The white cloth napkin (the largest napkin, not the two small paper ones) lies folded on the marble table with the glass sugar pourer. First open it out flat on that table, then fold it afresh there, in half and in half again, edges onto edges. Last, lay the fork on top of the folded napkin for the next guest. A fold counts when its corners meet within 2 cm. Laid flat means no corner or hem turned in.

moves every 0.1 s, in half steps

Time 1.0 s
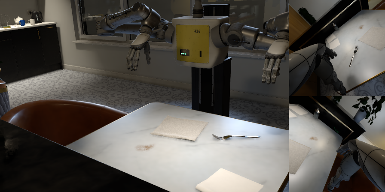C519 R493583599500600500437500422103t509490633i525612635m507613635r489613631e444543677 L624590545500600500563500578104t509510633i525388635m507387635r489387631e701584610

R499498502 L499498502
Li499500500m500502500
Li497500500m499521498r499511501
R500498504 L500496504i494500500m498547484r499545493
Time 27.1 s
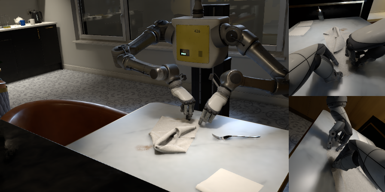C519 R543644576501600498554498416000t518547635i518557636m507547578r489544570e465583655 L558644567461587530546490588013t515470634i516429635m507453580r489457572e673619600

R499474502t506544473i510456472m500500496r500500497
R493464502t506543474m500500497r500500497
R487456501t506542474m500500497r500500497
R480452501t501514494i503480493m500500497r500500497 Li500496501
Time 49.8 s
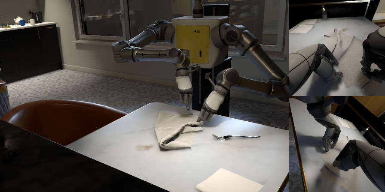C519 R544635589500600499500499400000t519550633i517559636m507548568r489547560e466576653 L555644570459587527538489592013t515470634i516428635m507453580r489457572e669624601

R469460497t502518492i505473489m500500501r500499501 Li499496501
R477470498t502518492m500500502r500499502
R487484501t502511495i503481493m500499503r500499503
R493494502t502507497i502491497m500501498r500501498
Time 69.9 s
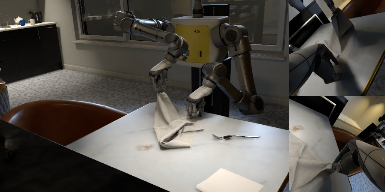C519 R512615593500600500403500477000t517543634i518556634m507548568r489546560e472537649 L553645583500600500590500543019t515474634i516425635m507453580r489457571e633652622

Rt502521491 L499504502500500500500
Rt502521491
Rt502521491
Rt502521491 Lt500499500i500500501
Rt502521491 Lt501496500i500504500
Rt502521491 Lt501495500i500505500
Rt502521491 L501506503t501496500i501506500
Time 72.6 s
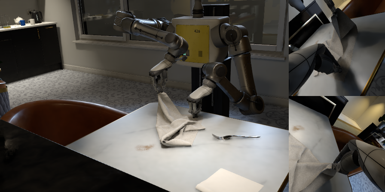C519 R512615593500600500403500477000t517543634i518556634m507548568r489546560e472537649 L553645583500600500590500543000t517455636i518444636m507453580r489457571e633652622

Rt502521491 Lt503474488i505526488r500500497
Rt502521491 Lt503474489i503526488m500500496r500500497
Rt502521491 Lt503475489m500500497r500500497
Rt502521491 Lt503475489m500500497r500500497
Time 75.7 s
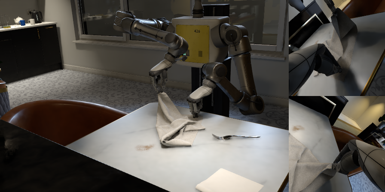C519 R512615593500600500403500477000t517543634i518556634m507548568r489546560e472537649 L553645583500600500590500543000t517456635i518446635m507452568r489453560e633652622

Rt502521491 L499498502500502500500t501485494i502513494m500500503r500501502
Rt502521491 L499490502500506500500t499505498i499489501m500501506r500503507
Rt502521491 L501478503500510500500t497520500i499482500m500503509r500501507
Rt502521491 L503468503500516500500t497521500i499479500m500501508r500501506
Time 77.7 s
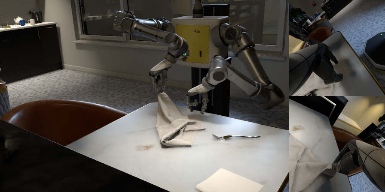C519 R512615593500600500403500477000t517543634i518556634m507548568r489546560e472537649 L555639584500600500580500439022t514476634i516422636m507454580r489456571e644630592

Rt502521491 L503498503500536500500e505456459
Rt502521491 L503498503500536500500
Rt502521491 L503496503500538500500e494462466
Rt502521491 L502496505502538501500e495456464
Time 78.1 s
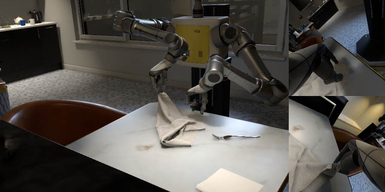C519 R512615593500600500403500477000t517543634i518556634m507548568r489546560e472537649 L556638584500600499560499420022t514476634i516422636m507454580r489456571e645622585

Rt502521491 L503496503500536500500
Rt502521491 L501496503500534500500e488466470
Rt502521491 L501496503500526500500e491466473
Rt502521491 L501498503500518500500e495472479
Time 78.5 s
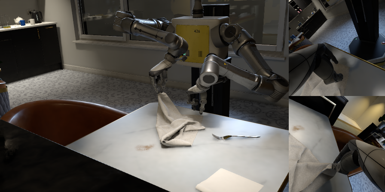C519 R512615593500600500403500477000t517543634i518556634m507548568r489546560e472537649 L556638584500600500542500409022t514476634i516422636m507454580r489456571e643614579

Rt502521491
Rt502521491
Rt502521491 L501496503500500500500
Rt502521491
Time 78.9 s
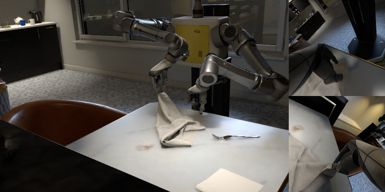C519 R512615593500600500403500477000t517543634i518556634m507548568r489546560e472537649 L556638584500600500540500408022t514476634i516422636m507454580r489456571e643613577

Rt502521491 L499498502t500499500i500502500
Rt502521491 Lt500497500i500503500
Rt502521491 Lt501490498i501510498m500499498r500500498
Rt502521491 Lt500499500i500501500m500499500r500501500
Rt502521491 Lr500500501
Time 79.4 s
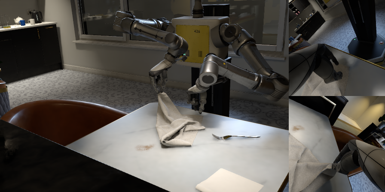C519 R512615593500600500403500477000t517543634i518556634m507548568r489546560e472537649 L556638584500600500540500408013t515470633i517429635m507453579r489457570e643613577

Rt502521491 L501502503r500500501
Rt502521491 L501506503
Rt502521491 L499510502
Rt502521491 L499514502
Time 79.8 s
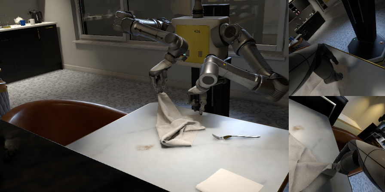C519 R512615593500600500403500477000t517543634i518556634m507548568r489546560e472537649 L556640584500600500540500408019t515474634i517425636m507453580r489457571e643613578

Rt502521491 L499516502502500501500
Rt502521491 L499516502
Rt502521491 L499516502
Rt502521491 L501516503
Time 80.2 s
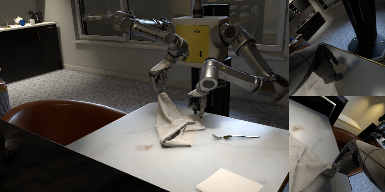C519 R512615593500600500403500477000t517543634i518556634m507548568r489546560e472537649 L556643584500600501540501408019t515474634i517425636m507453580r489457571e644615579

Rt502521491 L501512503
Rt502521491 L499508502
Rt502521491
Rt502521491 Li499500500
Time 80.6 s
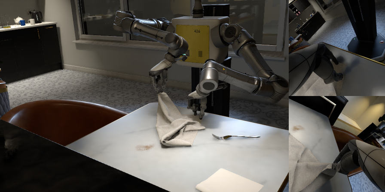C519 R512615593500600500403500477000t517543634i518556634m507548568r489546560e472537649 L556645584499600501539501408019t515474634i517425635m507453580r489457571e644616580

Rt502521491
Rt502521491
Rt502521491 Lt500499501i500501500
Rt502521491 Lt501496500i500505500
Rt502521491
Rt502521491 Lt501495500i500505500
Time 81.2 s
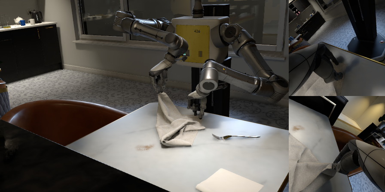C519 R512615593500600500403500477000t517543634i518556634m507548568r489546560e472537649 L556645584499600501539501408015t515471634i516428636m507453580r489457571e644616580

Rt502521491 Li500504500
Rt502521491 Lt500497500i500504500
Rt502521491 Lt500492498i501510497m500500499r500500499
Rt502521491 Lt502484495i503519494m500500496r500500497
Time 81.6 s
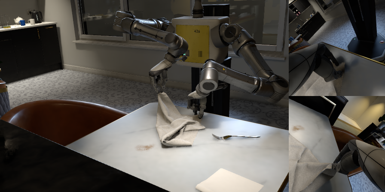C519 R512615593500600500403500477000t517543634i518556634m507548568r489546560e472537649 L556645584499600501540501408005t516465633i517435634m507453580r489457571e644616580

Rt502521491 L502504501t502480493i504522492r500500497
Rt502521491 Lt501485495m500500497r500500497
Rt502521491 Lt500489497i501509497m500500497r500500497
Rt502521491 Lt500492498i501507498m500500497r500500497
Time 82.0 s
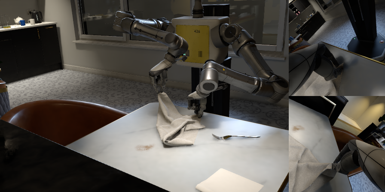C519 R512615593500600500403500477000t517543634i518556634m507548568r489546560e472537649 L556645584500600501540501408000t517458632i518443632m507452575r489457566e644616580

Rt502521491 Lt500495499i501504499m500500497r500500497
Rt502521491 Lt499497500i500502500m500500497r500499497
Rt502521491 Lt500490497i501509497m500500497r500499497
Rt502521491 Lt501485494i502515494m500500497
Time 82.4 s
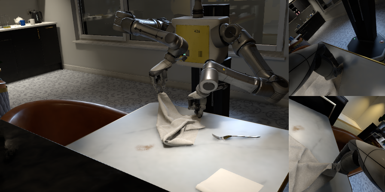C519 R512615593500600500403500477000t517543634i518556634m507548568r489546560e472537649 L556645584500600501540501408000t517458632i518443633m507452571r489456563e644616580

Rt502521491 Lt501484494i503515494m500500497r500499498
Rt502521491 Lt501484494i503515494m500499497
Rt502521491 L499498502t501483494r500499499
Rt502521491 L499492502t501483494i502517493r500498499
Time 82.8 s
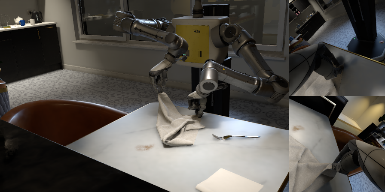C519 R512615593500600500403500477000t517543634i518556634m507548568r489546560e472537649 L556645584500600501540501408000t517458633i520443634m507451568r489454561e644616580

R498498506500502500500t502521491 L501482503t501483493
R495496509500504500500t502521491 L502470501t502482493i502518492
R489494513500506500500t502521491 L500456494500496500500t501481493
R484494515500506500500t502521491 L501444485500490500500t502481493
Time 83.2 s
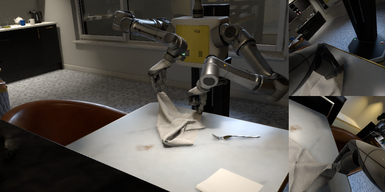C519 R510614595500600500402500480000t517543634i518556634m507548568r489546560e471537650 L556638583500600501541501409000t517458633i518443634m507451568r489453560e644613578

R480492518500508500500t502521491 L503436475500484500500t501481492
R480492518500508500500t502521491e489486511 L505432470500482500500t502481492
R480492518500510500500t502521491e494478510 L506430468501480498500t502481492
R482492519500510500500t502521491e496478509 L505432470499480497500t502481492
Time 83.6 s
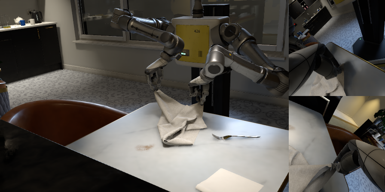C519 R506613598500600500401500486000t517543633i518556634m507548568r489546560e469534652 L557624576500600501553500415000t517458633i518443634m507451568r489453560e645606574

R484492515500508500500t502521491e495486509 L503444475498484499500t502481492i503518492
R487494512t502521491 L503458482500488500500t502481492
R493496508500502500500t502521491 L502476490t502481493
R496498505t502521491 Lt502481493
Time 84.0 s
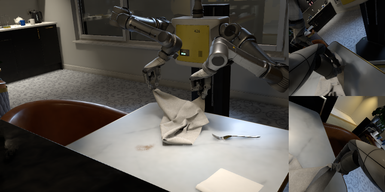C519 R504612599500600500401500489000t517543634i518556634m507548568r489546560e468532654 L558617572500600500559500419000t517457633i522443634m507451568r489453560e646600572

Rt502521491 Lt501481493
Rt502521491 L499498504t501481492i499519491
Rt502521491 Lt501481492
Rt502521491 Lt502481492
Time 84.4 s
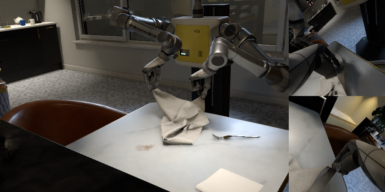C519 R504612599500600500401500489000t517543634i518556634m507548568r489546560e468532654 L558617573500600500559500419000t517457633i522443635m507451568r489453560e646600572

Rt502521491 Lt502481492
Rt502521491 Lt502481492
Rt502521491 Lt502481492
Rt502521491 Lt502481492
Rt502521491 Lt502481492
Rt502521491 Lt502481492
Rt502521491 Lt502481492
Rt502521491 Lt502481492
Rt502521491 Lt502481492
Rt502521491 Lt502481492
Rt502521491 Lt502481492
Rt502521491 Lt502481492
Rt502521491 Lt502481492
Rt502521491 Lt502481492
Rt502521491 Lt502481492
Rt502521491 Lt502481492
Rt502521491 Lt502481492
Rt502521491 Lt502481492
Rt502521491 Lt502481492
Rt502521491 Lt502481492
Rt502521491 Lt502481492
Rt502521491 Lt502481492
Rt502521491 Lt502481492
Rt502521491 Lt502481492
Rt502521491 Lt502481492
Rt502521491 Lt502481492
Rt502521491 Lt502481492
Rt502521491 Lt502481492
Rt502521491 Lt502481492
R499496502t502521491 L500496500t502481492
R497490501500502500500t502521491 L499488497497498501500t502481492
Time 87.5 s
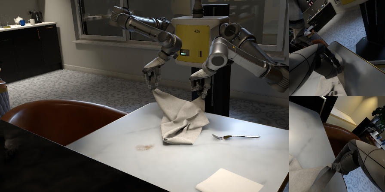C519 R504612599500600500401500489000t517543634i518556634m507548568r489546560e468532654 L558617572500600500559500419000t517457633i522443635m507451568r489453560e646600572

R492480499497502501500t502521491 L497476490497494503500t502481492
R484464498495504502500t502521491 L496458481497490503500t502481492
R476450495494506504500t502521491 L494442472496486505500t502481492
R471440493494508504500t502521491e502456518 L492430465493482506500t502481492
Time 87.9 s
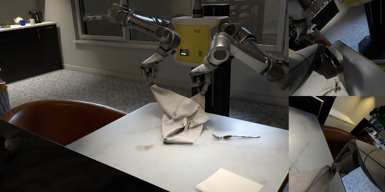C519 R501606598498600497400498492000t517543634i518556634m507548568r489546560e467528656 L557610568498600498564500423000t517457633i522443635m507451568r489453560e646596570

R469434492493508506500t502521491e509440521 L490422460493480506500t502481492
R468430490492508505500t502521491e509444523 L490418458493480506500t502481492
R468430488492508505500t502521491 L488418459493480506500t502481492
R466432487493510506500t502521491 L485420456493480508500t502481492
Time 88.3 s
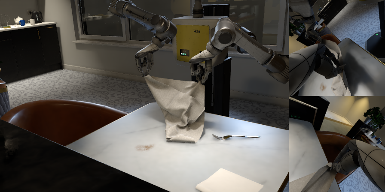C519 R494592595494600492400494498000t517543634i518556634m507548568r489546560e468517661 L555594559494600493574500433000t517457633i522443635m507451568r489453560e644588566

R466432483492510505500t502521491 L481422454493480508500t502481492
R464430478491508507500t502521491 L477424453492482510500t502481492
R461426474489506506500t502521491 L472422451492484510500t502481492
R462426470489506506500t502521491 L466424448491484512500t502480492
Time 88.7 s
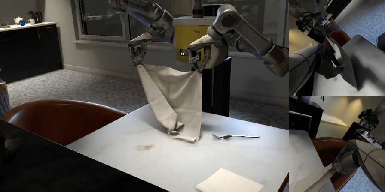C519 R486577590490599487401490504000t517543634i518556634m507548568r489546560e469510664 L550578548489599488582502443000t517458633i522443635m507451568r489453560e638579563

R462426466486506508500t502521491 L462426447491484512500t502480492
R460428463486508508500t502521491 L461428446491484514500t502480492
R461428462486506508500t502521491 L459428446489484513500t502480492
R461430462488506508500t502521491 L459428446489484513500t502480492
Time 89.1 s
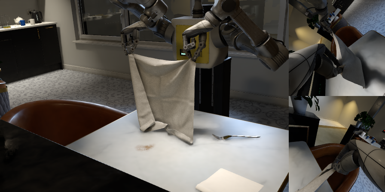C519 R478563582484597479401486510000t517543634i518556634m507548568r489546560e471506666 L541563536483597481588506453000t517458633i522443635m507451568r489453560e629571560

R459428461488506508500t502521491 L459428446489484511500t502480492
R458434458486506508500t502521491 L458432443491484512500t502480492
R457440456486506509500t502521491 L454438442489486513500t502480492
R454452452486506509500t502521491 L452450441489488513500t502480492
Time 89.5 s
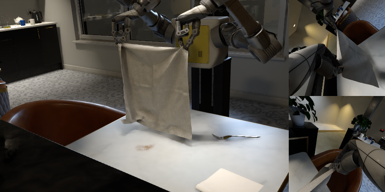C519 R469549572478594473403482516000t517543634i518556634m507548568r489546560e476503664 L532549523478594474592511462000t517458633i522443634m507451568r489453560e619562558

R455462451486504508500t502521491 L452460441489490511500t502480492
R455472451488502508500t502521491 L453472443488494510500t502480492
R455480449490500509500t502521491 L454482448488498508500t502480492
R455488449490500509500t502521491 L455490449488500508500t502480492
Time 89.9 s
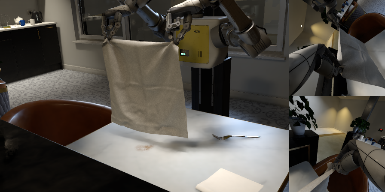C519 R459542561473590467404479519000t517543634i518556634m507548568r489546560e481506659 L522542510473590467592515465000t517458633i522443634m507451568r489453560e608556559

R455494449488500508500t502521491 L456492447488500508500t502480492
R456496447488498508500t502521491 L454496446489498506500t502480492
R455498449490498509500t502521491 L455498451489498506500t502480492
R460500455491500507500t502521491 L460498455489500506500t502480492
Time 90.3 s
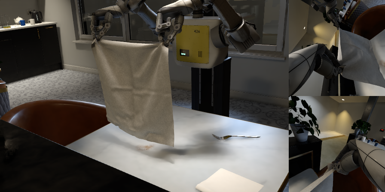C519 R450541549469587461405475520000t517543634i518556634m507548568r489546560e487512651 L513541498469587462592518464000t517458633i522443634m507451568r489453560e597550560

R468500462491500507500t502521491 L468498462490500505500t502480492
R480498475t502521491 L477498476492498503500t502480492
R487500489494500504500t502521491 L487498489t502480492
R494500498t502521491 L494498498t502480492
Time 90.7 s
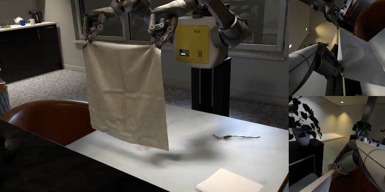C519 R445541542467584458406473521000t517543634i518556634m507548568r489546560e493518645 L508541492466584458591518464000t517458633i522443634m507451568r489453560e590545563

Rt502521491 Lt502480492
Rt502521491 Lt502480492
Rt502521491 L500498504t502480492
Rt502521491 Lt502480492
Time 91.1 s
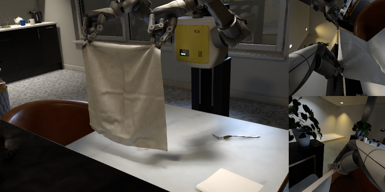C519 R444541541466584457406473522000t517543634i518556634m507548568r489546560e493519645 L507541491466584458591518464000t517458633i522443634m507451568r489453560e590545563

Rt502521491 Lt502480492
Rt502521491 Lt502480492
Rt502521491 Lt502480492
R503498510t502521491 L502498507t502480492
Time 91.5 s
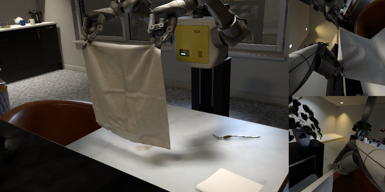C519 R444541541466584457406473522000t517543634i518556634m507548568r489546560e493519645 L507541491466584458591518464000t517458633i522443634m507451568r489453560e590545563

Rt502521491 Lt502480492
R503498510t502521491 Lt502480492
Rt502521491 Lt502480492
Rt502521491 Lt502480492
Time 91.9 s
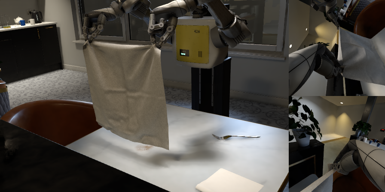C519 R445541542466584457406473522000t517543634i518556634m507548568r489546560e492518645 L507541492466584458591518464000t517458633i522443634m507451568r489453560e590545563

Rt502521491 Lt502480492
Rt502521491 Lt502480492
Rt502521491 Lt502480492
Rt502521491 Lt502480492
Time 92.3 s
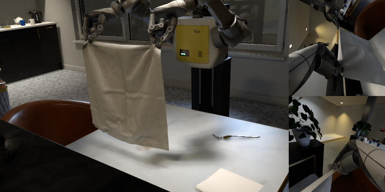C519 R445541542466584457406473522000t517543634i518556634m507548568r489546560e492518645 L507541492466584458591518464000t517458633i522443634m507451568r489453560e590545563

Rt502521491 Lt502480492
Rt502521491 Lt502480492
Rt502521491 Lt502480492
Rt502521491 Lt502480492
